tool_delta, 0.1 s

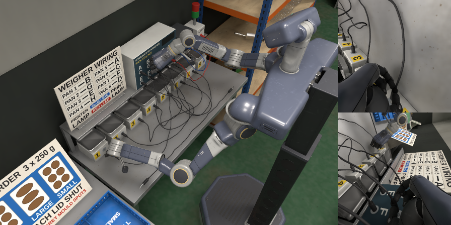R -85 943 1164, -53 76 38, -59 0 -81, 3, tips 18 34 107, 19 58 108, 6 45 62, -10 43 56, -22 42 51. L -301 1202 834, -71 67 19, -58 -42 -70, 3, tips 18 -35 106, 19 -59 107, 7 -45 62, -10 -43 56, -22 -42 51. Base. Camera 1236, 0 74 68, 100 1 0

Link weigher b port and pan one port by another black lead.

R498499501500500500497t501508496i501492496m500500500r500499500l501500500 L498501503500500500497t500494497i501506497m500500500r500500500l501501500
